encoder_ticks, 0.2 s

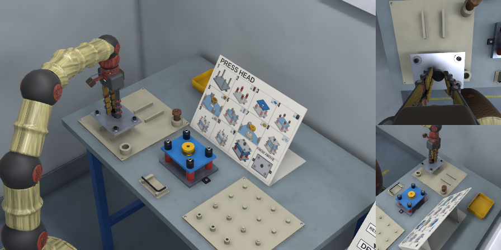R joints -19 15 21 75 0 69 31, 626 205 105, 0 -1 -100, -21 -98 1, 30. Torso joints 49. Base. Camera -514 -1051 1470, 59 47 -65, 62 -79 -1
1832,2220,2285,2900,2046,2835,2401,30,49,0,0,2048

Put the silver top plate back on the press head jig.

1862,2206,2269,2894,2046,2869,2372,0,49,0,0,2048
